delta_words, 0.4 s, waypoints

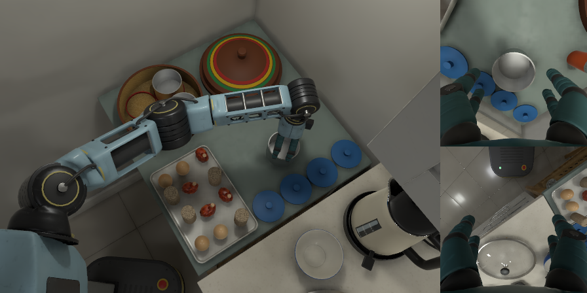R -40 800 -74, 0 100 0, 8 0 100, 112, tips 19 -66 131, 19 66 131, -19 66 131, -19 -66 131. L 183 937 410, -1 100 -1, 25 1 97, 98, tips 19 57 131, 19 -58 131, -19 -57 131, -19 57 131. Base. Camera 1898, 0 93 38, 100 0 0

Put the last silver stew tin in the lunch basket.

R left 1 away 1 tipaway 0 L right 3 near 1 tipaway 1 tipright 1 close 1t500500500i500500500r500500500 B500500500
